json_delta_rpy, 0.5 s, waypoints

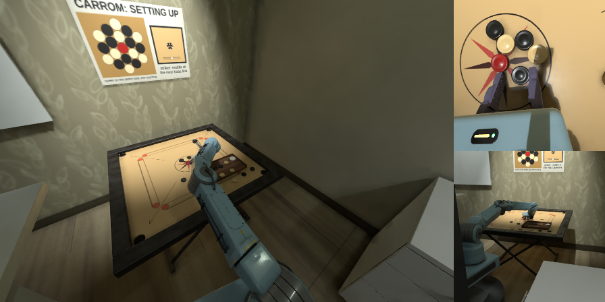R 849 51 518, 51 47 -72, 68 -73 0, 41. Base. Camera 22 152 1127, 77 -30 -56, -36 -93 0

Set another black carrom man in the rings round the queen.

{"arm": {"position": {"x": -11.1, "y": -10.3, "z": 0.7}, "grip": 0.51}, "base": {"forward": 0.0, "left": 0.1, "turn_left": 0.0}}
